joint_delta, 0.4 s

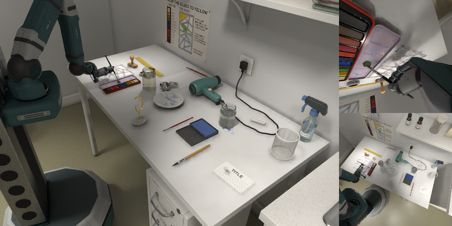R joints -47 39 143 -67 -127, 416 326 62, 95 31 -1, -23 68 -69, 3, tips 15 37 124, 24 54 125, 7 55 126. Torso joints 528. Base. Camera 255 -1044 717, 28 76 -58, 94 -34 1

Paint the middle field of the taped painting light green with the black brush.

R491503494502501497t502514495i498493497m499493497 B500500500
